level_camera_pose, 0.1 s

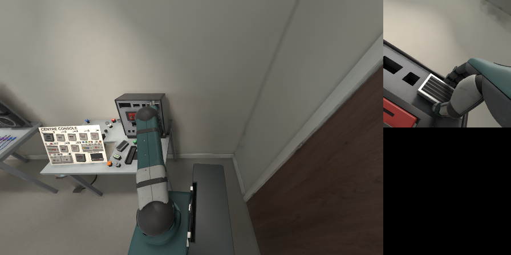R -300 579 822, -26 24 93, -1 -97 25, 44, tips 15 17 124, 21 76 125, 4 76 125. Base. Head -86 45. Camera 902, 0 70 71, 100 0 0
R425645455474524593499403525044t500500500i500500500m500500500 B500500500 E500500

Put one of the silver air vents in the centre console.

R425645455474524593499403525046t500498500i500502500m500502500 E501500
